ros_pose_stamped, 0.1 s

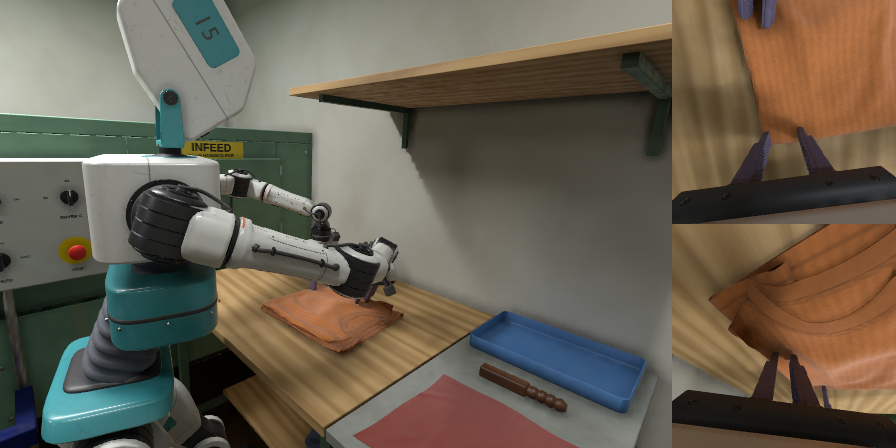R 600 92 791, 15 60 -79, -97 24 0, 21. L 539 271 782, 0 0 -100, -96 -28 0, 49. Base. Camera 21 -790 1257, 47 86 -21, 88 -47 3
right_pose: {position: {x: 0.6002, y: 0.0918, z: 0.7912}, orientation: {x: -0.582, y: 0.745, z: 0.200, w: 0.258}}
right_gripper: {position: 0.0207}
left_pose: {position: {x: 0.5388, y: 0.2712, z: 0.7825}, orientation: {x: -0.801, y: 0.599, z: 0.002, w: 0.002}}
left_gripper: {position: 0.0490}
base: {forward: 0.0000, left: 0.0000, turn_left: 0.000}

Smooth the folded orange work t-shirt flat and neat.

right_pose: {position: {x: 0.6110, y: 0.0633, z: 0.7907}, orientation: {x: -0.582, y: 0.745, z: 0.200, w: 0.257}}
left_pose: {position: {x: 0.5385, y: 0.2714, z: 0.7808}, orientation: {x: -0.801, y: 0.599, z: 0.002, w: 0.001}}
